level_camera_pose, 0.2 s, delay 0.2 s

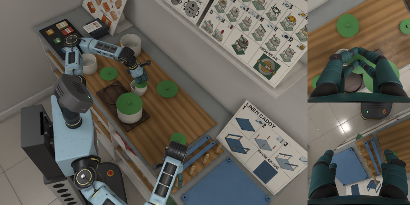R 125 1217 445, 0 100 0, -25 0 97, 112, tips 19 -66 131, 19 66 131, -19 66 131, -19 -66 131. L -9 1274 1003, 40 92 5, 14 -1 -99, 0, tips 19 3 130, 19 -6 131, -19 -7 131, -19 8 131. Base. Camera 1492, 3 83 55, 100 -4 0
R531804361500600500475500597112t500500500i500500500m500500500r500500500 L498819501540592505514499401000t500500500i500500500m500500500r500500500 B500500500

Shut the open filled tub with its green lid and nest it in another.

L493833518540591503507500400000t500475483i500537469m500538469r500462470
